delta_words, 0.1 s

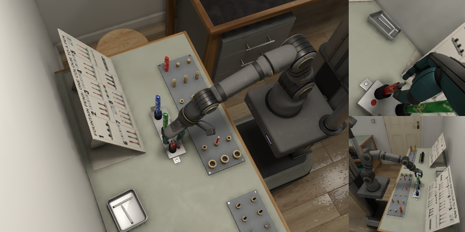R 32 1196 479, 0 100 0, -93 0 -37, 15, tips 13 20 104, 13 58 105, 5 37 61. Base. Camera 2148, 3 90 43, 100 -3 0

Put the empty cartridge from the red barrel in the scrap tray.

R down 1 away 1 close 8t501507499i501493499m500500499 B500500500
